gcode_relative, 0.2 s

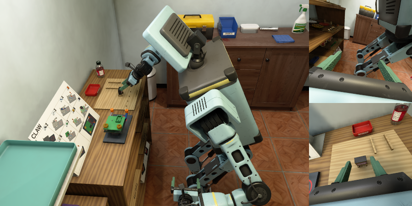R 536 -297 932, 75 -7 -66, -9 -100 0, 57. L 166 287 753, -8 -96 -27, -100 8 1, 110. Base. Camera 260 990 1839, 5 -77 -63, -100 -2 -4

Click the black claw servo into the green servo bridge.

T1 G91 G1 X10.7 Y-0.7 Z-9.9 A0.2 B-0.6 C0.1 S56.5
